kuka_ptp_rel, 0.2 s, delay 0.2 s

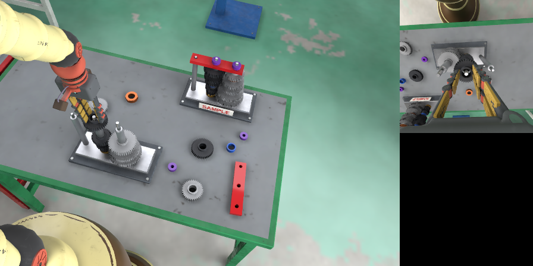R joints -13 -7 38 108 -2 37 12, 465 94 235, 6 0 -100, -3 100 -1, 35. Torso joints 280. Base. Camera 31 -310 1007, 53 9 -85, 28 -96 7

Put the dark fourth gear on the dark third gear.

PTP_REL {A1 -0.08, A2 2.11, A3 1.75, A4 -0.55, A5 -0.20, A6 -3.32, A7 0.30}
GRIP(24.8)
